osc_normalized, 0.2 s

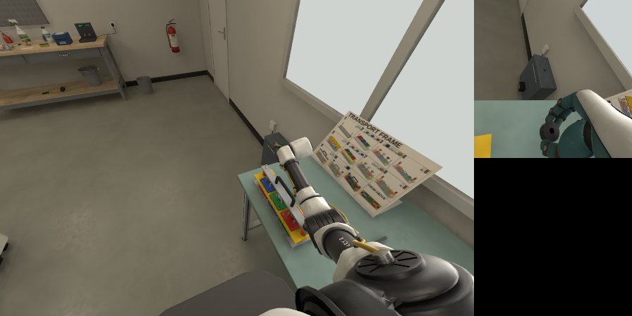R 538 -503 905, 0 0 -100, 79 -61 0, 24, tips 15 28 124, 24 67 125, 7 67 125, -10 43 55, -22 41 51. Base. Head -22 45. Camera 65 -35 1558, 66 -26 -71, -37 -93 0

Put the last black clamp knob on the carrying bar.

[0.008, 0.022, 0.034, 0.002, 0.003, 0.070, 0.82, 0.000, 0.000, 0.000, 0.000, 0.000, 0.000, 0.000, 0.000, 0.000, 0.000, 0.000, 0.000, 0.000, 0.000, 0.000, 0.000, 0.000, 0.000, 0.000, 0.000]
